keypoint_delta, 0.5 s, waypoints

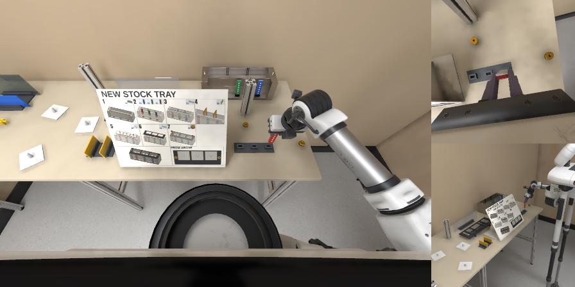R 225 492 365, -1 93 36, 100 0 1, 21. Base. Head 0 57. Camera 614, 0 84 54, 100 0 0

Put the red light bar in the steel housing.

R434371550523500499481500499 B500500500
